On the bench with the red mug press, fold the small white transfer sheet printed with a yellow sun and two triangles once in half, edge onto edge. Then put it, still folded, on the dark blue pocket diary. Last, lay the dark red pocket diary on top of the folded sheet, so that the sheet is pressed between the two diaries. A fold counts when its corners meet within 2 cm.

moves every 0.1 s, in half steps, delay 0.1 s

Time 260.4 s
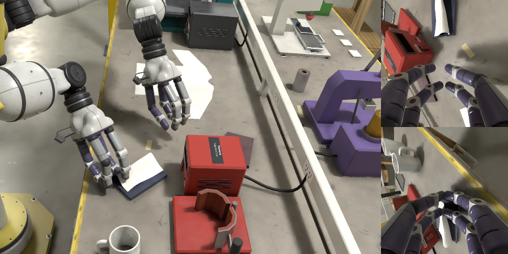C540 R470731453548574453447567552000t530492735i529511735m471506732r471484738e367639398 L515719514534583456441556559025t530512734i529462735m471485735r471515734e461641666

hold
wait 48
L492492499497504502500t500516500i500510500m500487500r500514500
L480482497493506507500t500524500i500498500m500475500r500525500
L471472496489510512500t500531500i500484500m500465500r500535500
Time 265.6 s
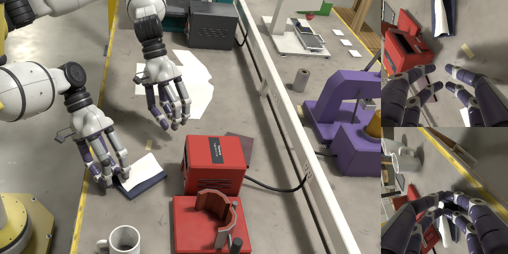C540 R470731453548574453447567552000t530492735i529511735m471506732r471484738e367639398 L514719514533583455441556559027t530516734i529463735m471482735r471518734e460641667

R500498500 L463466492486514515500t500535500i500469500m500462500r500537500e485508528
R500492500 L460464492484514516500t500537501i500464500m500462500r500538500
R500484500 L458462493485514518500t500539500i500463500m500463500r500538500
R499474498 L457464491485516518500m500475499
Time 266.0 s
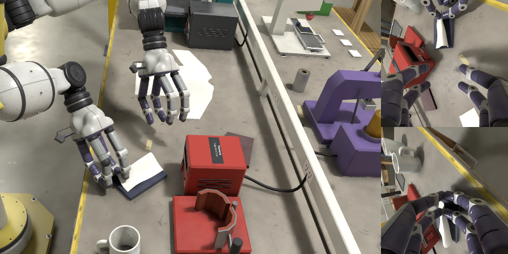C540 R470730453548574453447567552000t530492735i529511735m471506732r471484738e367638397 L505711512520581444441555559111t530568735i529432735m471432735r471568735e457644673

R500468497 L462466488484516519500
R500466497 L470472475485514518500
R502466496501502502500 L478476462487514516500t500501500
R504468495 L487484450488512514500
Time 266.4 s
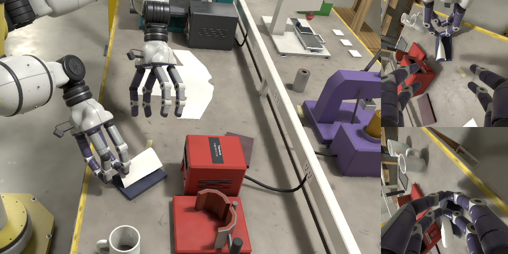C540 R470724453548574453447567552000t530492735i529511735m471506732r471484738e366635397 L497704508505576435440554559149t530587735i529413735m471413734r471588735e457646674

R504464495501500502500e492476499 L490484444488512514500e520498466
R500464497 L491484445488512514500
R502464496501500502500 L490482444486512512500
R502468496 L491486445486510512500
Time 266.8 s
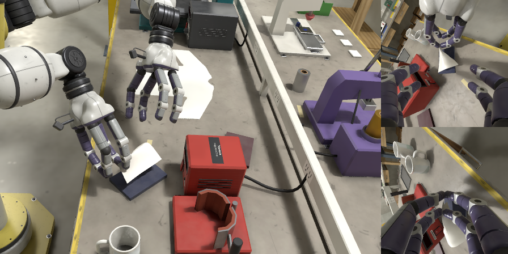C540 R471717452547575454446566552000t530492735i529511735m471506732r471484738e364632397 L494700497493571430440553560149t530587735i529413735m471413734r471588735e461646667

R502466496501500502500 L493488449488508514500
R500470497 L495488457490508510500e522536472
R500480500503500500500 L495492469492506506500e519548479
R501494502 L500498486
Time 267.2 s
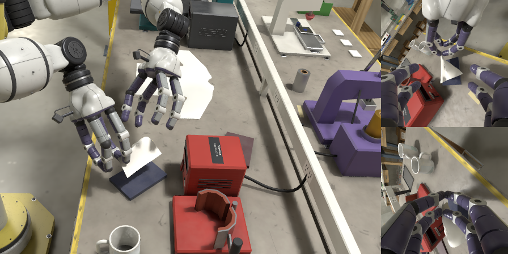C540 R471709451546576454445565553000t530492735i529511735m471506732r471484738e363628396 L492697486481565426441552561149t530587735i529413735m471413734r471588735e467652658

R500500500500500500500
hold
R500500500
L500502500498500501500
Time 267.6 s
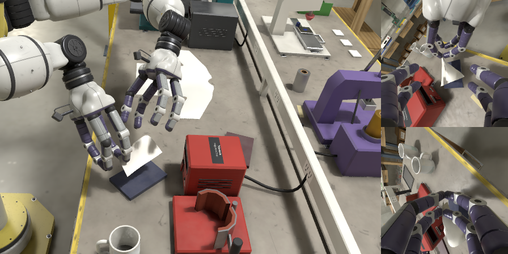C540 R471709452546577455445564553000t530492735i529511735m471506732r471484738e363628396 L492696485481564425440553560149t530587735i529413735m471413734r471588735e468653658

hold
hold
L500500500
hold
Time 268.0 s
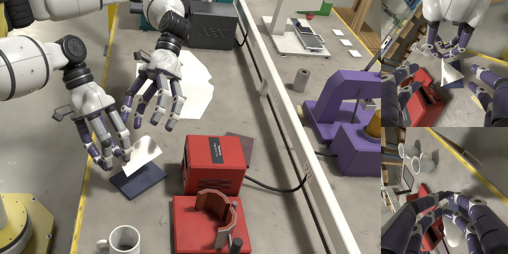C540 R471709452546577455445564553000t530492735i529511735m471506732r471484738e363628396 L492696485480563425440553560149t530587735i529413735m471413734r471588735e468653658

hold
hold
hold
hold
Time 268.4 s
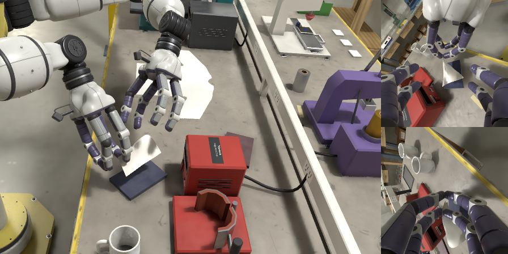C540 R471709452546577455445564553000t530492735i529511735m471506732r471484738e363628396 L492697485480563425440553560149t530587735i529413735m471413734r471588735e468653658

hold
hold
hold
hold
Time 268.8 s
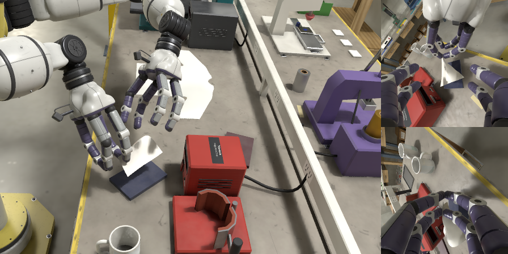C540 R471709452546577455445564553000t530492735i529511735m471506732r471484738e363628396 L492697485480563425440553560149t530587735i529413735m471413734r471588735e468653658

hold
hold
hold
hold
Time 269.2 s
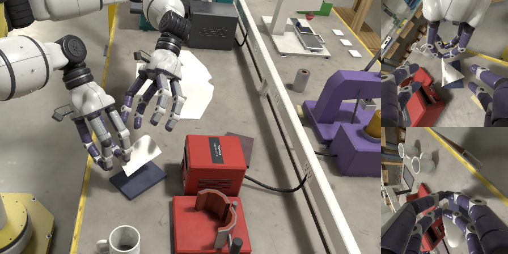C540 R471709452546577455445564553000t530492735i529511735m471506732r471484738e363628396 L492697485480563425440553560149t530587735i529413735m471413734r471588735e468653658

hold
hold
hold
hold
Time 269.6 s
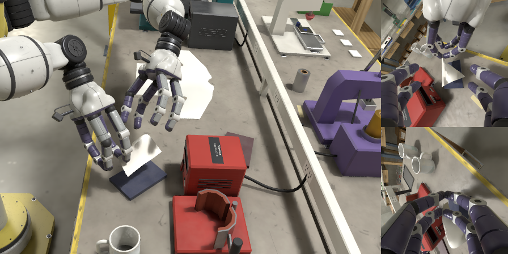C540 R471709452546577455445564553000t530492735i529511735m471506732r471484738e363628396 L492697485480563425440553560149t530587735i529413735m471413734r471588735e468653658

hold
hold
hold
hold
